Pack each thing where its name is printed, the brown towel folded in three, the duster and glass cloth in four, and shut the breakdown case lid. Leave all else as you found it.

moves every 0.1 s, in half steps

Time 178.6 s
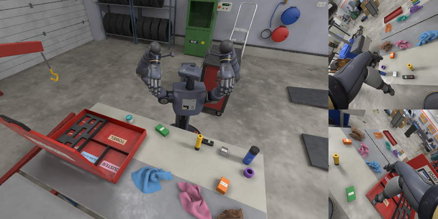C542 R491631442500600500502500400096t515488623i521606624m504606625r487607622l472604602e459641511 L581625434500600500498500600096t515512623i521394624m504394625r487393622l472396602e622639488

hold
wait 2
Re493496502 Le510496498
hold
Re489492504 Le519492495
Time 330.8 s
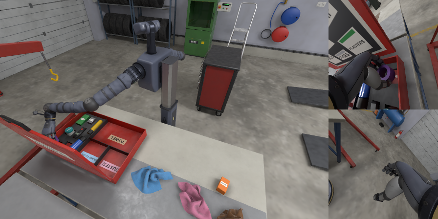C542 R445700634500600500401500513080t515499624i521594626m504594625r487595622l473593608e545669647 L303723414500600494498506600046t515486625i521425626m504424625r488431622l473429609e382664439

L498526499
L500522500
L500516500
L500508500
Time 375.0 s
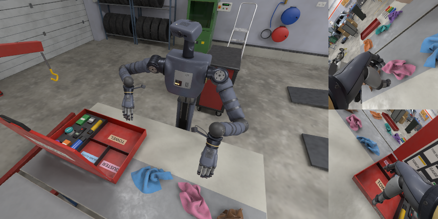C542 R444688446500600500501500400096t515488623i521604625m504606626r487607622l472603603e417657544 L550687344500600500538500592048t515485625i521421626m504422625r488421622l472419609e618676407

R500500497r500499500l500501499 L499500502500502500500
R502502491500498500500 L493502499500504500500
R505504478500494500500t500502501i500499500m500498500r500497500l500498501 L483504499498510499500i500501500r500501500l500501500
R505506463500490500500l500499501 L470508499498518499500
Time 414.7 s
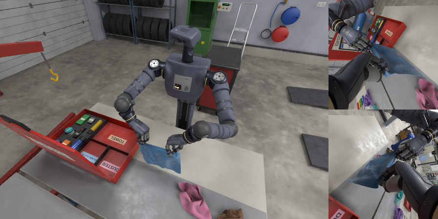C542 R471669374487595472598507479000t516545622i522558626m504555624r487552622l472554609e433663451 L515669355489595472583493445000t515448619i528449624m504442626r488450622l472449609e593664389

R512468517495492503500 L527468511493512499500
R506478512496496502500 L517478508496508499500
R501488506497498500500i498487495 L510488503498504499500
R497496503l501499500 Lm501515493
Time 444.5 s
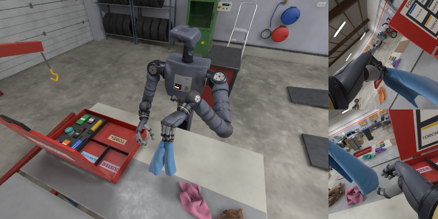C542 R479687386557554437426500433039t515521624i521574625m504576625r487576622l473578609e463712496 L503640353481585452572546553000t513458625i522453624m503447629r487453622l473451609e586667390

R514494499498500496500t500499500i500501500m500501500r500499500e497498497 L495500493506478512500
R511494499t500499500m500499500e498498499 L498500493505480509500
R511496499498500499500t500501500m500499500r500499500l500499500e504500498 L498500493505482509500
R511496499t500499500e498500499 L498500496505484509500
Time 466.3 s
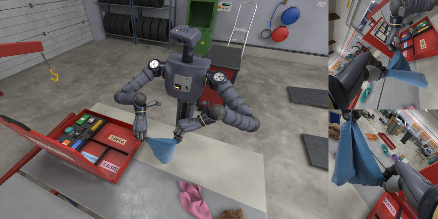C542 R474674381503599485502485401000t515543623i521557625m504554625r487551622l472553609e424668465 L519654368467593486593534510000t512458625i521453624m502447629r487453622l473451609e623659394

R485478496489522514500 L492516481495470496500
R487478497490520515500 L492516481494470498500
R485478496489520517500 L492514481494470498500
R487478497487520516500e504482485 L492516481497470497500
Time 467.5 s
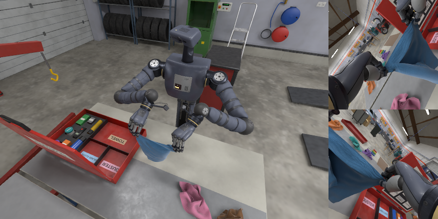C542 R465663378470591472473463411000t515544623i521558626m504554625r487550622l472553609e427661457 L516662357485593466577533554000t512458625i521454624m502446629r487453622l473451609e614662392

hold
R500500500
hold
hold
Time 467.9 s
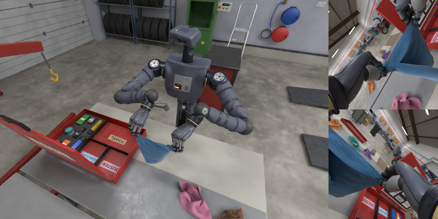C542 R465662378469591472472463411000t515544623i521558626m504554625r487550622l472553609e427661456 L516662357485593466577533554000t512458625i521454624m502446629r487453622l473451609e614662392

hold
hold
hold
hold
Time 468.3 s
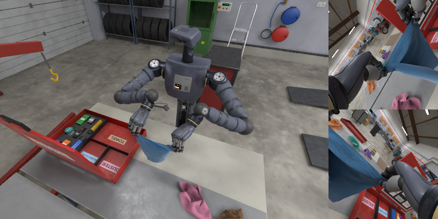C542 R465662378469591472472463411000t515544623i521558626m504554625r487550622l472553609e427661456 L516662357485593466577533554000t512458625i521454624m502446629r487453622l473451609e614662392

hold
hold
hold
hold
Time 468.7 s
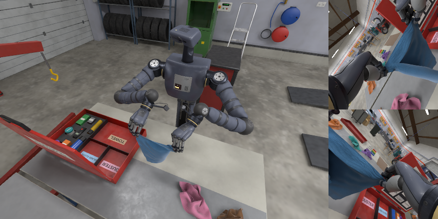C542 R465662378469591472472463411000t515544623i521558626m504554625r487550622l472553609e427661456 L516662357485593466577533554000t512458625i521454624m502446629r487453622l473451609e614662392

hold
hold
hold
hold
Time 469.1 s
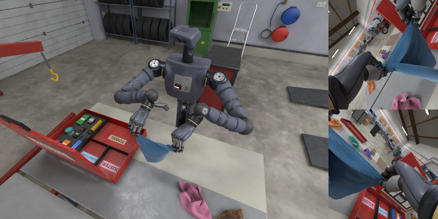C542 R465662378469591472472463411000t515544623i521558626m504554625r487550622l472553609e427661456 L516662357485593466577533554000t512458625i521454624m502446629r487453622l473451609e614662392

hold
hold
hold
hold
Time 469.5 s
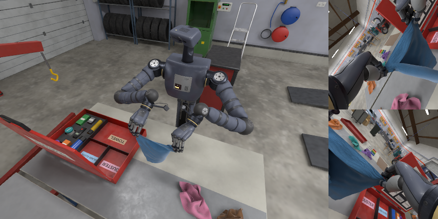C542 R465662378469591472472463411000t515544623i521558626m504554625r487550622l472553609e427661456 L516662357485593466577533554000t512458625i521454624m502446629r487453622l473451609e614662392

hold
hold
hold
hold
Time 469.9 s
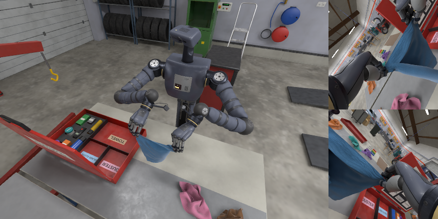C542 R465662378469591472472463411000t515544623i521558626m504554625r487550622l472553609e427661456 L516662357485593466577533554000t512458625i521454624m502446629r487453622l473451609e614662392

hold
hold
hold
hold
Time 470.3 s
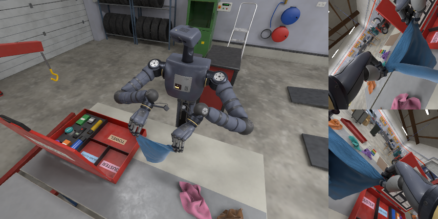C542 R465662378469591472472463411000t515544623i521558626m504554625r487550622l472553609e427661456 L516662357485593466577533554000t512458625i521454624m502446629r487453622l473451609e614662392

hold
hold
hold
L503500500500504497500
L503500500498510496500
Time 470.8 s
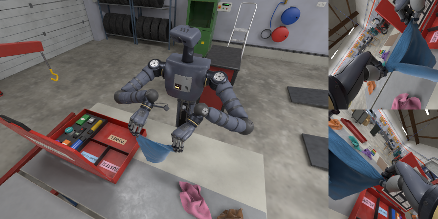C542 R465662378469591472472463411000t515544623i521558626m504554625r487550622l472553609e427661456 L516662357485593466579532553000t512458625i521454624m502446629r487453622l473451609e614662392

L503500500497516495500
L503500500498520493500
L503500500498524490500
L501500498496530489500
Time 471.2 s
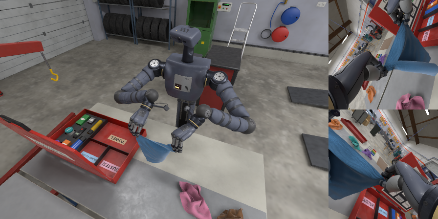C542 R465662378469591472472463411000t515544623i521558626m504554625r487550622l472553609e427661456 L516663357485593466588528538000t512458625i521454624m502447629r487453622l473451609e616660392

L501500498496532489500
L501498498497534487500
L503498500497534487500
L502498501496534489500
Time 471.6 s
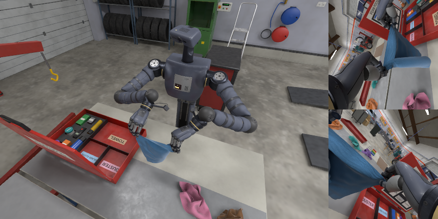C542 R465662378469591472472463411000t515544623i521558626m504554625r487550622l472553609e427661457 L516662357485593467597520515000t512458625i521454624m502447629r487453622l473451609e616657391

L502500501496534489500
L500500500494532488500
L501500498494532488500
L501500498497532487500
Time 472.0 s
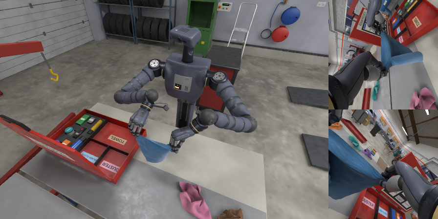C542 R465662378469591472472463411000t515544623i521558626m504554625r487550622l472553609e427661457 L517662357486593467599513493000t512458625i521454624m502447629r487453622l473451609e615655390

L500500500497532487500e485482490
L500498500497534487500
L503498500496534489500
R499500502498500499500 L502500501496532489500
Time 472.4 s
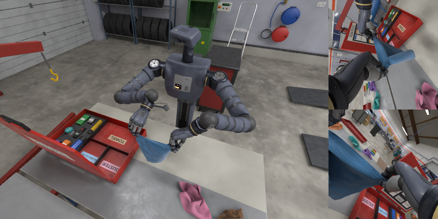C542 R465662378469591472472463411000t515544623i521558626m504554625r487550622l472553609e427661457 L517662357486594468594502465000t512458625i521453624m502447629r487453622l473451609e611652388

L500500500496530486500
L500500500497528487500
L500500500498526490500
L501498498496522492500
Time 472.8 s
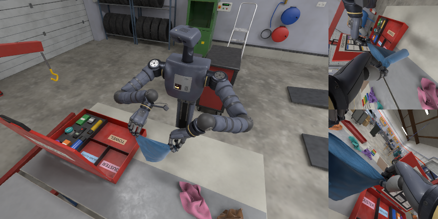C542 R465663378470591471472463411000t515544623i521558626m504554625r487550622l472553609e427662457 L517662357487594469584494446000t512458625i521453624m502447629r487453622l473451609e606649386

R502498501 L503498500498518493500
L502500501498512496500
L500500500500506497500
R500500500
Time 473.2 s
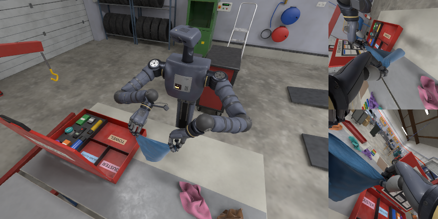C542 R465662378470591471472463411000t515544623i521558626m504554625r487550622l472553609e427661457 L517662357487594469579491440000t512458625i521453624m502447629r487453622l473451609e603648386

L500500500
hold
hold
hold
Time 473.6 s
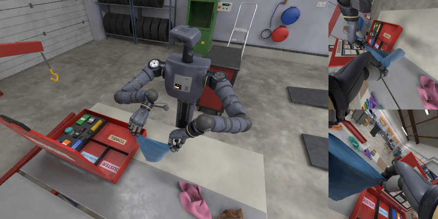C542 R465662378470591471472463411000t515544623i521558626m504554625r487550622l472553609e427661457 L517662357487594469579491440000t512458625i521453624m502447629r487453622l473451609e603648386

hold
hold
hold
hold
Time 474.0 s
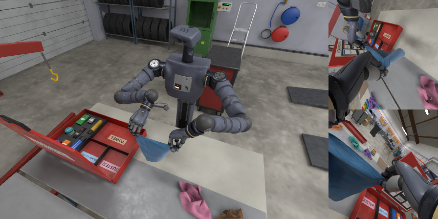C542 R465663378470591471472463411000t515544623i521558626m504554625r487550622l472553609e427662457 L517663357487594469579491440000t512458625i521453624m502447629r487453622l473451609e603648386

hold
hold
hold
hold
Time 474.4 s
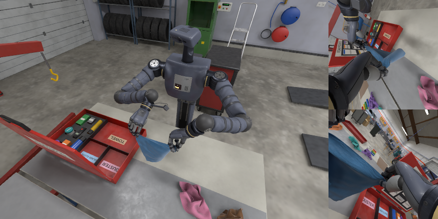C542 R465663378470591471472463411000t515544623i521558626m504554625r487551622l472553609e427662457 L517663357487594469579491440000t512458625i521453624m502447629r487453622l473451609e603648386

hold
R503496500499500502500
R505492497 L501502498
R509484492497498500500 L504504495
R513478490496498499500 L506506492
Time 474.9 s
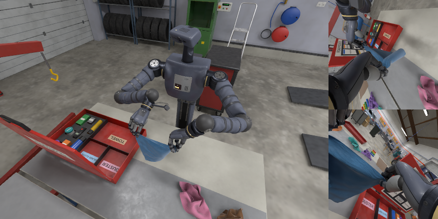C542 R466661377469590470473462412000t515544623i521558626m504554625r487550622l472553609e428661456 L517663356487594469579491440000t512458625i521453624m502447629r487453622l473451609e603648386

R517474488496498499500 L508508491
R520470485496500499500 L510510490
R521466484494498498500 L513512487
R520466485494498498500 L513512484
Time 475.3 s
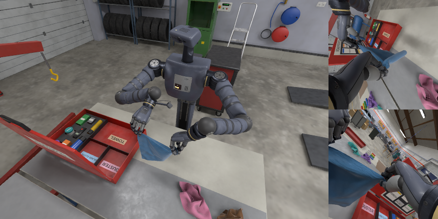C542 R471654374471590466473459413000t515544623i521558626m504554625r487551622l472553609e431658451 L520665354487594469579491440000t512458625i521453624m502447629r487453622l473451609e605649386

R520466485494498498500 L513514484
R520466485494498498500 L513514484
R523466485494498498500e514476480 L511512486
R520468485496500499500 L510510488498500499500
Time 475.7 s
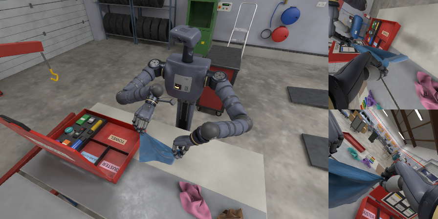C542 R475647370473589462474456414000t515544623i521558626m504554624r487550622l472553609e434654447 L522668350487594469579491440000t512458625i521453624m502447629r487453622l473451609e606650386

R517472488496498499500 L509510489
R513476490496498499500 L508508493
R509480492 L505506497
R504486495497500500500 L503504497
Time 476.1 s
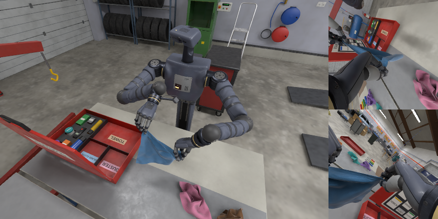C542 R479642368473588460475454415000t515544623i521558626m504554624r487550622l472553609e437651444 L523670349487594468579490440000t512458625i521453624m502447629r487453622l473451609e606651387

hold
R499498502
hold
hold
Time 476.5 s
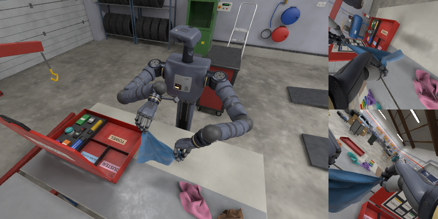C542 R479641367473587459475453415000t515544623i521558626m504554624r487550622l472553609e437651443 L523670348487594468579490440000t512458625i521453624m502446629r487453622l473451609e606651387

hold
hold
hold
Lt504483494m502511494l500499500
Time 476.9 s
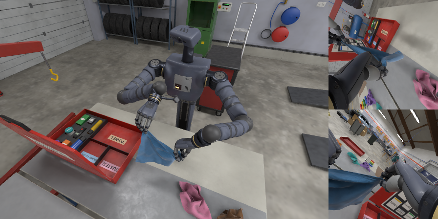C542 R479641367473587459475453415000t515544623i521558626m504554624r487550622l472553609e437651443 L524670348487594468579490440000t512458625i521453624m502446629r487453622l473451609e606651387

Lt504490497i500499500m502506496r500496500l499496500
Lt503502499i500497500m502498497r500492500l499491500
Lt503508499i500489501m502495497r500487501l500490500
Lt503508499i501488501m501495497r500492500l500493500
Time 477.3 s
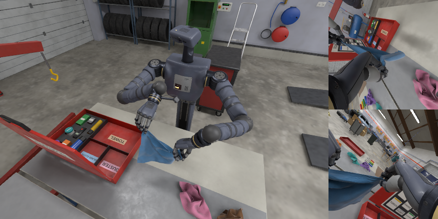C542 R479641367473587459475453415000t515544623i521558626m504554624r487550622l472553609e437651443 L524670348488594468579490440000t512460625i521453625m504444627r487447621l472445609e606651387

Li500489500m500496498r500495500l501495500
Li500492500
Lt500500501
Lt500506500i499490499m500493500r500493500l500493500
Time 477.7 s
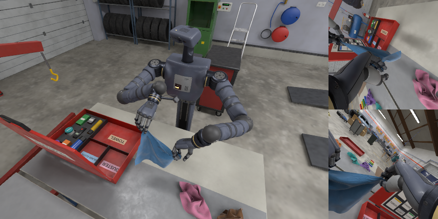C542 R479641367473587459475453416000t515545623i521558626m504553624r487550622l472553609e437651443 L524670348488594468579490440012t515466624i521439625m504439624r487440622l473439609e606651387

Lt500509500i499487499m500488500r500491500l500492500
Li499487499m500488500r500492500l500492500
Ll500495500
Lt500507500i500491499m501491500r500493500l500492500
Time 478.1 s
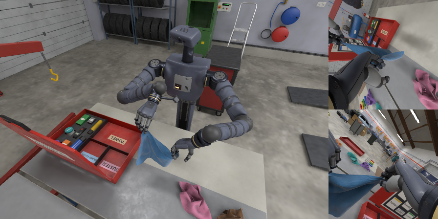C542 R479641367473587459475453415000t515545623i521558626m504553624r487550622l472553609e437651443 L524670348488594468579490440034t515475624i520425624m504426624r487431622l473430609e606651387

L503500500i500493500
L507502498i500496500
L508506496i500500501m500499500
L508506496i500502501m500502501
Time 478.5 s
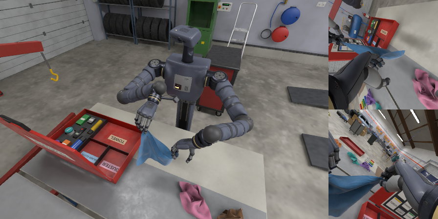C542 R479641367473587459475453415000t515545623i521558626m504553624r487550622l472553609e437651443 L524670348488594468579490440046t515480624i521419624m504420624r487425622l473423609e607651387

L510506498i500503501m500503501
L510506498i500504501m500503501
L510504498i500504500m500503500
L509504495i500504500m500503500
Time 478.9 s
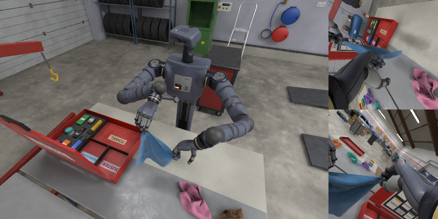C542 R479641367473587459475453415000t515545623i521558626m504553624r487550622l472553609e437651443 L527672347488594468579490440042t515481624i521423625m504423625r487425622l473423609e608652387

L508506496i500504500m500503500
L508506496
L510504498
L511506496i500502500
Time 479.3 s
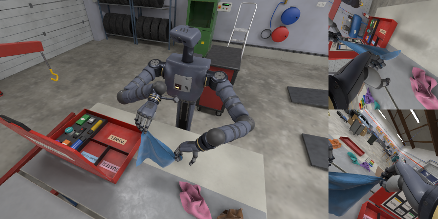C542 R479641367473587459475453415000t515545623i521558626m504554624r487550622l472553609e437651443 L529673346488594468579490440040t515481624i521426625m504426626r487425622l473423609e610652388

L511506496
L508506496
L508506496
L508506496
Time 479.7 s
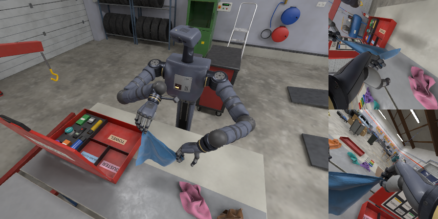C542 R479641367473587459475453415000t515545623i521558626m504553624r487550622l472553609e437651443 L530674345488594468579490440039t515481624i521427626m504425626r487425622l473423609e611653388

L510506498i499500500m501501499
L510506498
L510506498i500499500
L509506495m500501500
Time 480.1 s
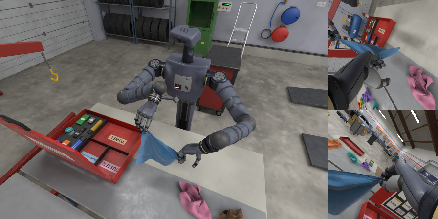C542 R479641367473587459475453415000t515545623i521558626m504553624r487550622l472553609e437651443 L532675345488594468579490440039t515481624i521427625m504425625r487425622l473423609e612653389

L509506495
L508504496i500499500
L507504498
hold
